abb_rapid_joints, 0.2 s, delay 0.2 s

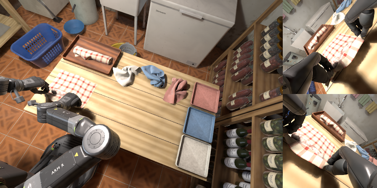R joints 104 37 -116 127 49 -71 100, 413 -106 78, -1 0 -100, 100 4 -1, 0, tips 14 39 125, 19 52 126, 4 49 126, -13 47 122, -28 49 110. L joints 95 39 -104 122 55 -66 72, 419 78 85, -7 3 -100, -94 34 8, 0, tips 16 -44 122, 21 -56 125, 5 -53 124, -13 -50 122, -27 -52 109. Torso joints 331. Base. Camera 290 -489 858, 39 4 -92, 33 -94 9
T_ROB_R: MoveAbsJ [103.9,36.9,-116.3,127.2,48.6,-71.3,99.9], vmax, fine, tool0;
T_ROB_R: g_MoveTo 0.0;
T_ROB_R: Set_thumb [13.7,39.4,125.5];
T_ROB_R: Set_index [19.4,51.6,125.9];
T_ROB_R: Set_middle [4.0,48.7,126.0];
T_ROB_R: Set_ring [-12.5,46.8,121.7];
T_ROB_R: Set_little [-27.6,49.1,109.6];
T_ROB_L: MoveAbsJ [95.2,38.9,-103.5,121.8,55.2,-66.5,72.2], vmax, fine, tool0;
T_ROB_L: g_MoveTo 0.0;
T_ROB_L: Set_thumb [16.3,-43.6,121.9];
T_ROB_L: Set_index [20.6,-56.1,125.0];
T_ROB_L: Set_middle [4.6,-52.7,123.6];
T_ROB_L: Set_ring [-12.9,-50.3,121.5];
T_ROB_L: Set_little [-27.3,-52.5,109.4];
Set_torso [331.1];
Set_base [0.0,0.0,0.0];

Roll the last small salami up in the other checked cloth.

T_ROB_R: MoveAbsJ [107.7,38.0,-116.2,117.9,63.6,-60.1,77.6], vmax, fine, tool0;
T_ROB_R: Set_thumb [17.7,65.7,115.1];
T_ROB_R: Set_index [19.4,35.9,120.1];
T_ROB_R: Set_middle [4.7,41.6,122.4];
T_ROB_R: Set_little [-27.6,49.0,109.6];
T_ROB_L: MoveAbsJ [96.6,38.2,-102.2,114.5,62.7,-65.6,65.5], vmax, fine, tool0;
T_ROB_L: Set_thumb [17.3,-57.4,115.9];
T_ROB_L: Set_index [20.0,-45.2,120.9];
T_ROB_L: Set_middle [4.3,-50.7,122.4];
T_ROB_L: Set_little [-27.4,-53.0,109.4];
Set_torso [330.1];
Set_base [0.0,0.1,0.0];
